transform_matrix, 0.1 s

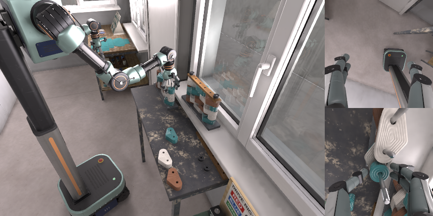R 580 -306 134, 12 -2 -99, 98 -13 12, 50, tips 0 -34 145, 12 33 146, -12 33 147. L 424 327 176, 0 0 -100, 0 -100 0, 126, tips 0 75 145, 12 -74 147, -12 -74 147. Base. Camera -112 -1030 782, 51 59 -62, 76 -65 0
right matrix: 0.135 0.983 0.123 0.580 0.991 -0.134 -0.018 -0.306 -0.001 0.125 -0.992 0.134; gripper: 0.050; thumb: 0.000 -0.034 0.145; index: 0.012 0.033 0.146; middle: -0.012 0.033 0.147
left matrix: 1.000 0.000 0.000 0.424 0.000 -1.000 -0.001 0.327 0.000 0.001 -1.000 0.176; gripper: 0.126; thumb: 0.000 0.075 0.145; index: 0.012 -0.074 0.147; middle: -0.012 -0.074 0.147
base: 0.000 0.000 0.000

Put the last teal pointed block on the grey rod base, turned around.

right matrix: 0.135 0.983 0.123 0.579 0.991 -0.134 -0.018 -0.306 -0.001 0.125 -0.992 0.147; gripper: 0.067; thumb: 0.000 -0.043 0.145; index: 0.012 0.042 0.146; middle: -0.012 0.042 0.147
